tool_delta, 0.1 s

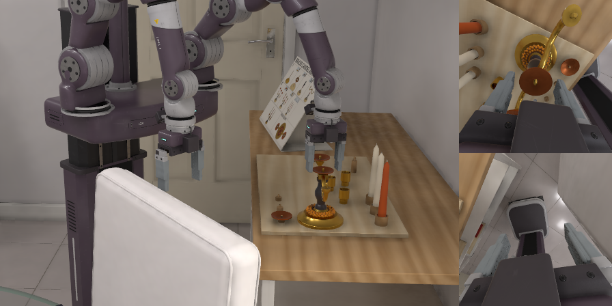R -105 555 1459, 0 100 0, -70 0 -71, 94. L 256 584 1653, 0 100 0, -98 0 -21, 68. Base. Camera 751, 1 32 95, 100 -2 0

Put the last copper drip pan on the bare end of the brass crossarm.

R500500500 L498517479500500489500 B500500500
